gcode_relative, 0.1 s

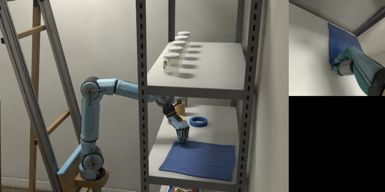R 787 -59 965, 3 -2 -100, 84 -54 4, 4, tips 15 35 125, 21 54 126, 4 54 125, -12 53 122, -28 57 110. Camera 941 -1700 1815, -20 92 -34, 98 20 -2

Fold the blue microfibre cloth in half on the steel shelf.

G91 G1 X0.0 Y0.0 Z0.0 A0.0 B0.0 C0.0 S0.0
M100 (thumb) 0.4 -1.1 0.1
M100 (index) 0.1 -1.7 -0.3
M100 (middle) 0.0 -1.6 0.2
M100 (ring) 0.0 -1.4 0.1
M100 (little) -0.2 -1.9 -0.5
